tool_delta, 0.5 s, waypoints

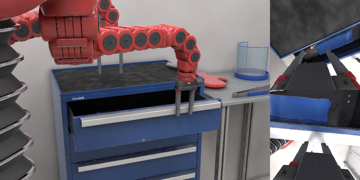R 189 487 1263, -3 100 4, 95 2 32, 44. L -109 348 1398, 0 100 0, 100 0 -3, 78. Camera 1399, 0 30 96, 100 1 0

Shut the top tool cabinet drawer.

R543499501497505500501 L500500500
